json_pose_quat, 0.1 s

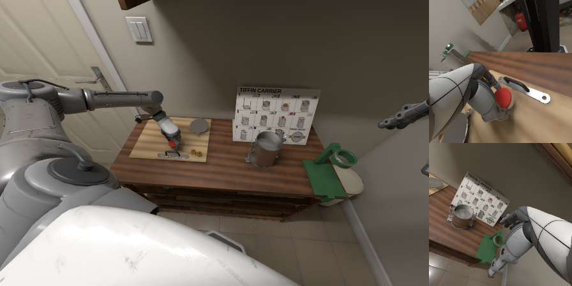R 463 -250 423, 0 0 -100, 97 25 0, 104, tips 9 -10 133, 25 112 135, 7 113 135, -11 113 131. L 464 438 58, 0 0 -100, 18 98 0, 29, tips 13 -18 134, 16 -78 135, 7 -48 73, -10 -43 65. Base. Head 25 51. Camera 123 34 658, 57 27 -78, 43 -90 0
{"right": {"position": [0.463, -0.250, 0.423], "rotation": [0.001, -0.611, -0.792, 0.002], "gripper": 0.104, "thumb": [0.009, -0.010, 0.133], "index": [0.025, 0.112, 0.135], "middle": [0.007, 0.113, 0.135], "ring": [-0.011, 0.113, 0.131]}, "left": {"position": [0.464, 0.438, 0.058], "rotation": [0.000, -0.090, -0.996, 0.002], "gripper": 0.029, "thumb": [0.013, -0.018, 0.134], "index": [0.016, -0.078, 0.135], "middle": [0.007, -0.048, 0.073], "ring": [-0.010, -0.043, 0.065]}, "base": [0.000, 0.000, 0.000], "head": [0.440, 0.890]}

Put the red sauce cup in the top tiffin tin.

{"left": {"position": [0.476, 0.402, 0.078], "rotation": [0.000, -0.121, -0.993, 0.002], "gripper": 0.014, "thumb": [0.014, -0.032, 0.132], "index": [0.018, -0.064, 0.132], "middle": [0.007, -0.048, 0.070], "ring": [-0.010, -0.044, 0.062]}}
